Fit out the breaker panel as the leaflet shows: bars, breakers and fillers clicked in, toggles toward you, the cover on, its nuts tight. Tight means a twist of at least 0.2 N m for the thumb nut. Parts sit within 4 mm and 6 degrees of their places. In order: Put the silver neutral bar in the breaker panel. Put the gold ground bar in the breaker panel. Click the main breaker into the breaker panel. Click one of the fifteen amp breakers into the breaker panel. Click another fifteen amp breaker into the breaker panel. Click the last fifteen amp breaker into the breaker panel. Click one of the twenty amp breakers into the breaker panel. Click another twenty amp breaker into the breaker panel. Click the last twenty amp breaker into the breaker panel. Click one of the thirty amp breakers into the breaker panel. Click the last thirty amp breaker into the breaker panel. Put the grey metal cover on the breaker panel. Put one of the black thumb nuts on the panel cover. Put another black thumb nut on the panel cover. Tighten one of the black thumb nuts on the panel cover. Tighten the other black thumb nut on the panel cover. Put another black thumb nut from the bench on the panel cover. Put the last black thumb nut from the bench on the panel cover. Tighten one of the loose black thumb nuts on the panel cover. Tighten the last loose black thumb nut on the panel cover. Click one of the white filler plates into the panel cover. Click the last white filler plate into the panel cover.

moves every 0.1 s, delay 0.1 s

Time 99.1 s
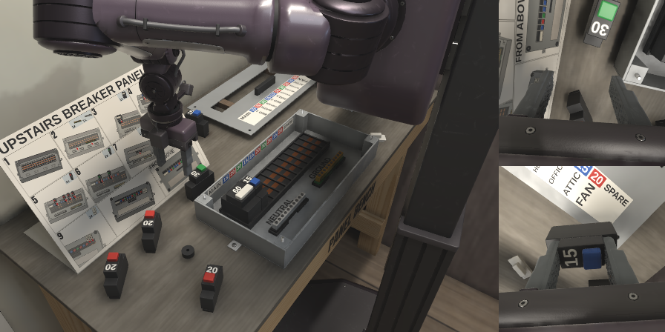C540 R549655566500600500471500596043e612553542 L457659435500600500589500454059e452547374

R487494465500448499500
R487493465500448500500
R488493465499448500500
R489494466500448500500
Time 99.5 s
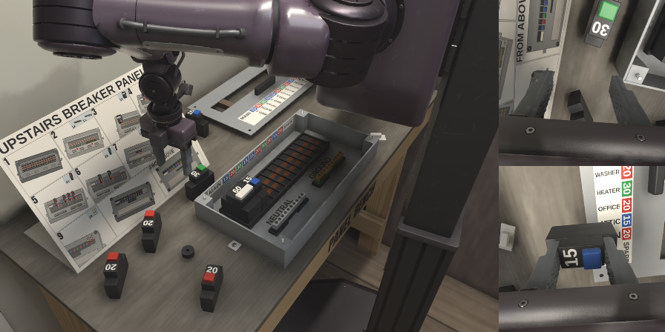C540 R543652551500600500411500546043e611554542 L457659435500600500589500454059e452548373

R487494467500448500500
R487495466500448500500
R487495466500449500500
R488496465500448500500e482506508
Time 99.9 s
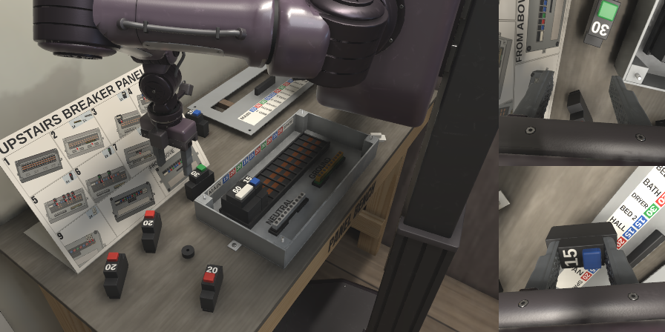C540 R538651538500600500402500479043e608555544 L457659435500600500589500454059e452548373

R489496466500448500500e480506508
R490496466500448500500e478506509
R491496468500448500500e477505508
R490494472500449500500e477504507
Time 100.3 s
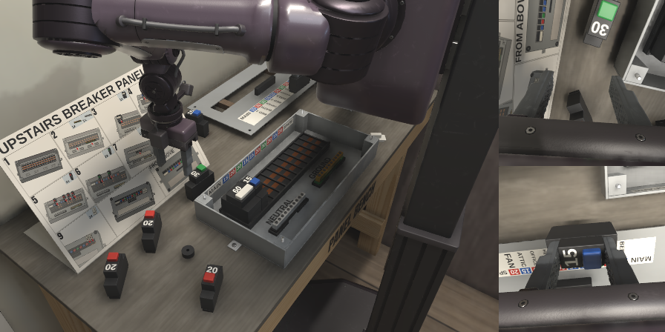C540 R533649522500600501455501410043e598558548 L457659435500600500589500454059e452547374

R492495476500450500500e478505505
R494496480499452500500e482506503
R496496484500461500500e484505502
R497497487500472500500e486503502
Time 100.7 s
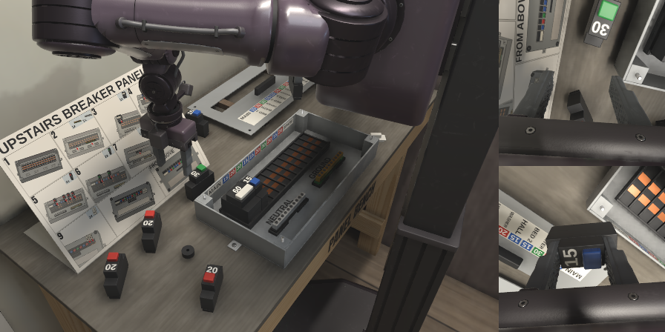C540 R530648515500600500518500402043e592560549 L457659435500600500589500454059e452547374

R497498491500484500500
R499498494
R499498496
R500499498500500500500
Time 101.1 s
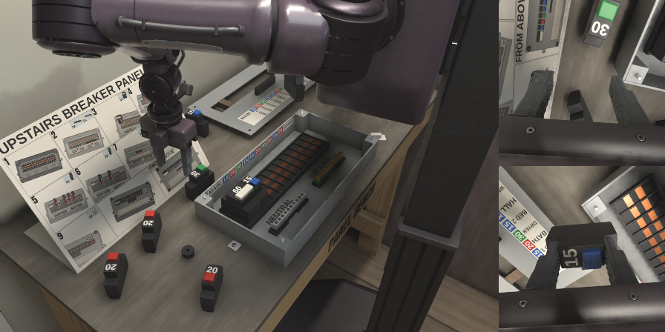C540 R529647511500600500537500407043e588561550 L457659435500600500589500454059e452547374

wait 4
R501499499
hold
hold
B500500499
B499500491
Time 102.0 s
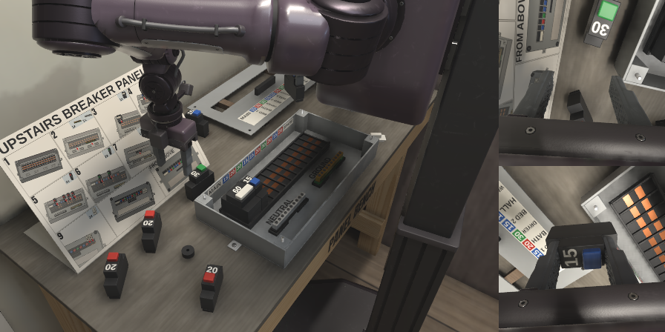C540 R529647512500600500537500407043e588561550 L457659435500600500589500454059e452547374

B496500475
B494500458
B492500445
B491500437
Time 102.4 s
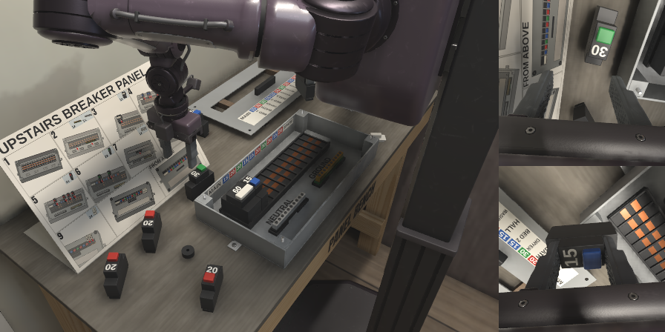C540 R539647514501600500528500404043e598561547 L461659444501600500584500446059e450547381

B490500435
B491501438
B492501445
B494500458
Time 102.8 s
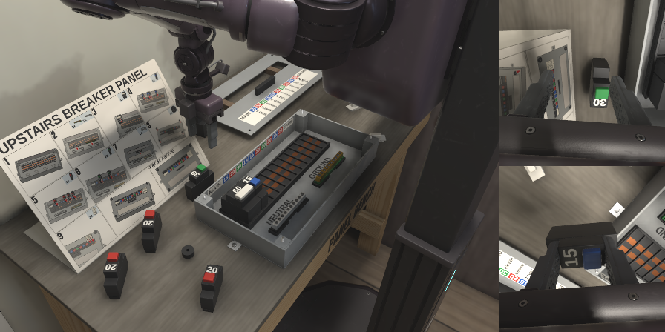C540 R562647515500600500509500400043e626561537 L472658462500600500573500431059e449547402

B496500474
hold
hold
hold
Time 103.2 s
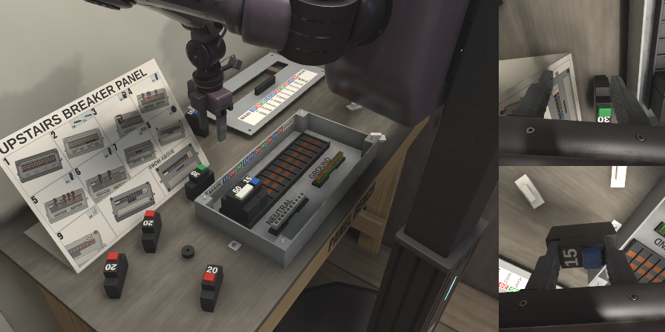C540 R570647515500600500503500400043e638561530 L476659467500600500568500427059e450547412

hold
hold
R497500493500498500500
R491502485500494500500
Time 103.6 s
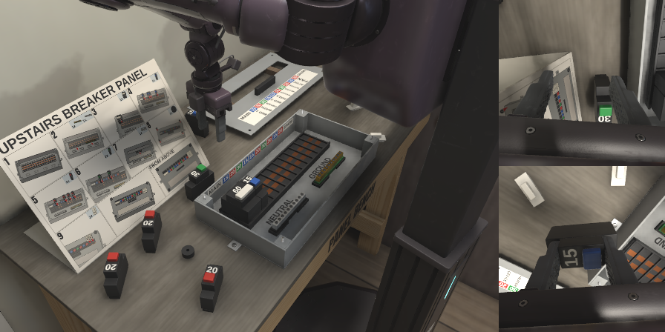C540 R569647514500600500504500400043e637561531 L476659467500600500568500427059e450547412

R480503476500490500500e466505515
R470505469500487500500e449498521
R465507464500484500500e434494520
R466509461500483500500e428492514
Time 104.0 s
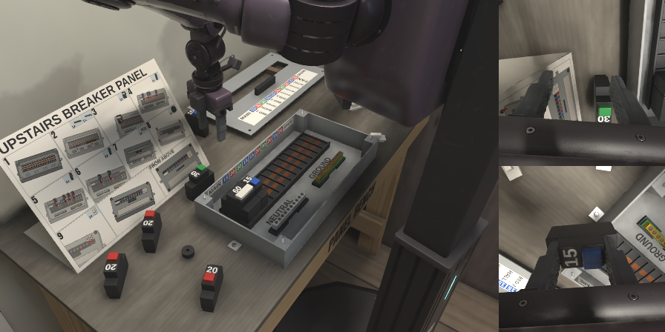C540 R559650504501600500520500402043e624562536 L476659467500600500568500427059e450547412

R467510459500483500500e422491505
R467510458500483500500e424496498
R467509458500483501500e427495489
R466509458500483501500e431498482
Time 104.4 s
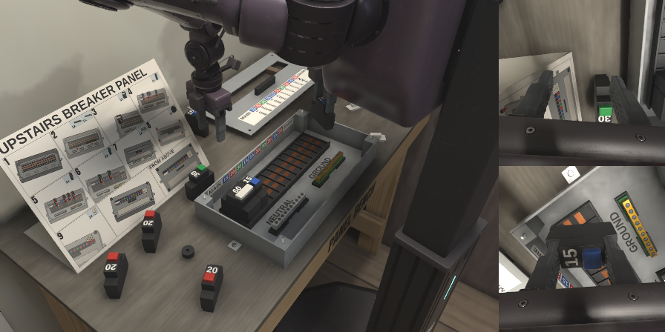C540 R544655486501600500545500411043e591559539 L475659467500600500568500427059e450547412

R466509459500483500500
R465509458500483500500
R465510459500483501500
R466511461499483501500
